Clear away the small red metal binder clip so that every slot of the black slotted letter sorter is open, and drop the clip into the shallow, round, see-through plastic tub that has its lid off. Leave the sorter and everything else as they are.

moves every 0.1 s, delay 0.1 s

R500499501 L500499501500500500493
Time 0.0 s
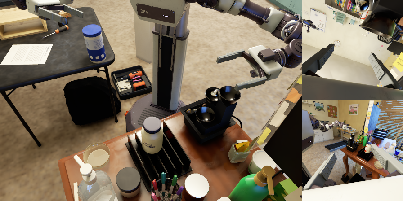C549 R428607437590512458463466413104e375630522 L555618377405507469532510406104e638630461

L492497497503501502500
L479493491508501506487
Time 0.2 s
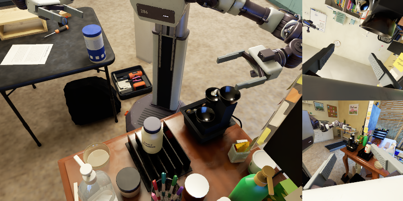C549 R427607437590512457463466413104e375630522 L554618377405507469532511406100e638630461

R500500501 L470491485513501509500
L466491484516500509492
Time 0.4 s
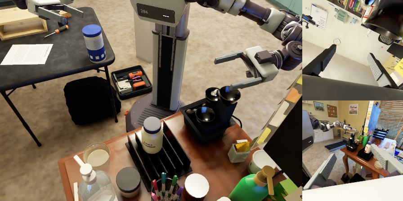C549 R428607437590512457463466413104e375630522 L549617374405504471530519406090e637629458

R500500502 L468492485518498507500
L470493487519496505494
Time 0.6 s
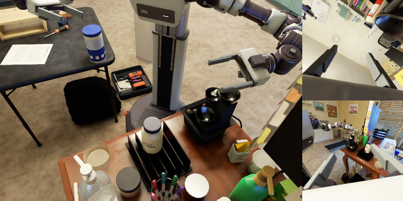C549 R427607437590512457463466413104e375630522 L544616371404502471528529409085e636627452

L473495489519495504500
L475497490519494503494
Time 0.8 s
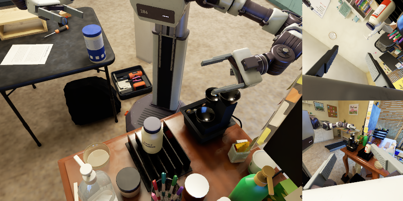C549 R427607437590512458463466413104e375630522 L536614367405503469529546416079e635624448

L477498492519494503500
L480499493519493502495
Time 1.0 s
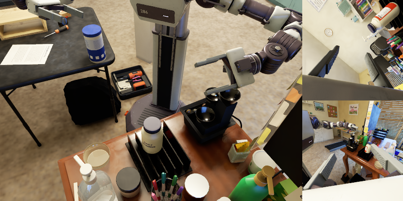C549 R428607437590512458463466413104e375630522 L530614365406505465531557424074e634620444

L482501494519493501500
L482502495519492501496
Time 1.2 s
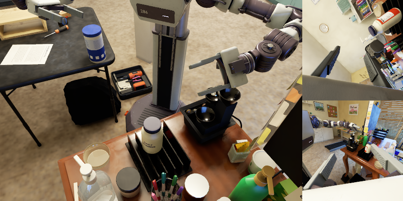C549 R427607437590512458463466413104e375630522 L526614363408509462534568434070e634615440

L482504497519492500500
L484506499518492500496
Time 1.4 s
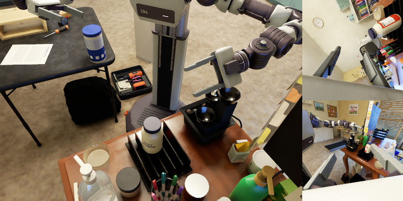C549 R427607437590512458463466413104e375630522 L522615362410514459536576446066e632615437

L485506500518491499500
L486508501518491499497
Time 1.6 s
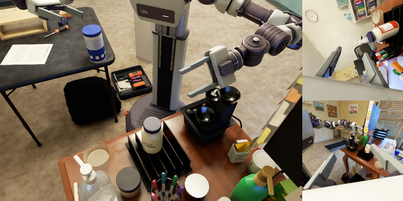C549 R427607437590512458463466413104e375630522 L519616361412519456539583459062e629618433

L487509502518491498500
L488511502518490498496
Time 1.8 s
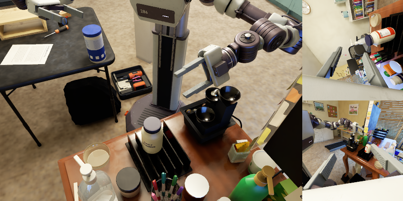C549 R427607437590512458463466413104e375630522 L516618361416526453542587473059e625620429

L490511503517490498500
L491513504517490498500
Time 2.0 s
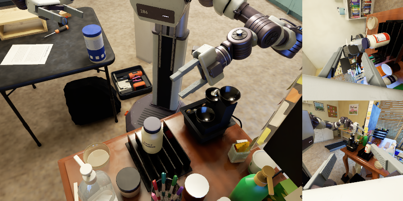C549 R427607437590512458463466413104e375630522 L513621361420533451544589488055e621621424

L493514505517490497500
L493515506517490497495
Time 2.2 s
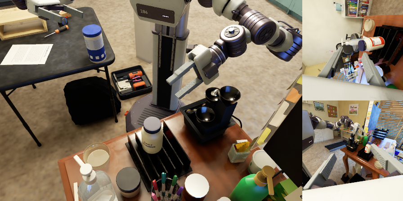C549 R427607437590512458463466413104e375630522 L511624362424541450546589502055e617621420

L495515506517489497500
L496515506517489497500e480488481
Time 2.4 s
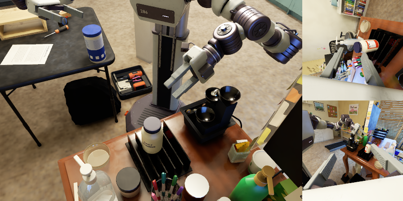C549 R427607437590512458463466413104e375630522 L510627363428548450547587516050e613621416

L497515506516489498500e484480485
L499516506516488498497e487480487
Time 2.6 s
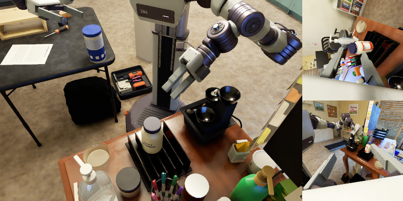C549 R427607437590512458463466413104e375630522 L509630364433555451546583531050e609618412

L500517507516488498500e489479489
L501516507516488498500e487480489
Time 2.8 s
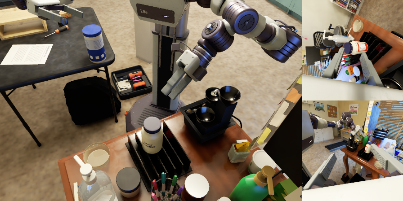C549 R427607437590512458463466413104e375630522 L508634365438562452544578544047e607614409

L501515506516488498500e488480490
L501515506516487499500e488482491
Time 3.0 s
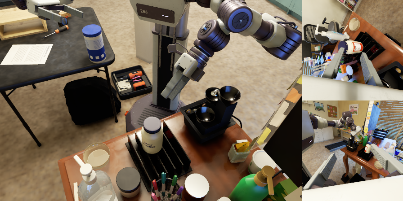C549 R427607437590512458463466413104e375630522 L509637366443568454540572556047e605610407

L501514506515486499500e487480491
Re500500497 L502515506514486498503e487481493
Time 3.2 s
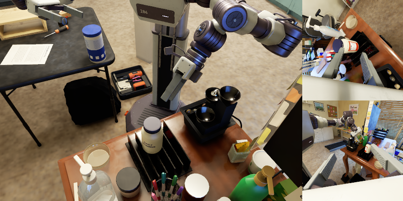C549 R427607437590512458463466413104e375630522 L508641367448573457535565568047e602605406

L503513505513486498503e487482493
L502513505513485499497e487480494
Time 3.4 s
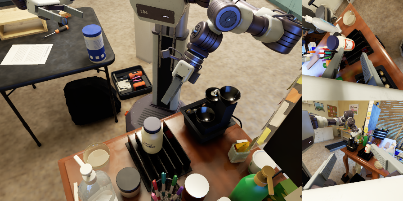C549 R427607437590512458463466413104e375630522 L509643368452577459530559575048e600601404

L502514505513485499500e485482494
L502513504513485498494e485482494
